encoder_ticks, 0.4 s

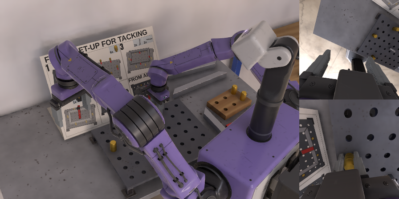R joints 106 27 51 81 90 74 -59, 568 -169 66, 0 0 -100, -99 13 0, 24. L joints 161 18 13 85 8 -96 40, 517 275 376, 0 0 -100, 0 -100 0, 94. Torso joints 747. Base. Camera -244 767 1226, 50 -55 -66, -72 -69 3
3254,2359,2632,2974,3075,2890,1376,24,3880,2249,2195,3016,2138,959,2501,94,747,0,0,2048

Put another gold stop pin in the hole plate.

3253,2360,2632,2976,3074,2887,1379,36,3880,2249,2195,3016,2138,959,2501,94,747,0,0,2048
